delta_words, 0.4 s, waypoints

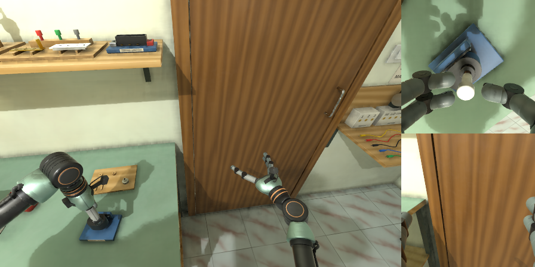R 199 545 489, -36 7 93, 93 -4 36, 126, tips 0 -75 146, 12 74 147, -12 74 147. L -353 589 303, -3 100 3, 71 4 -70, 26, tips 0 22 129, 12 -21 131, -12 -21 131. Base. Camera 699, 0 63 78, 100 0 0

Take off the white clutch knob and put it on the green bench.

R right 0 L right 0 tipaway 0 close 10t500496500i500507500m500507500 B500500500
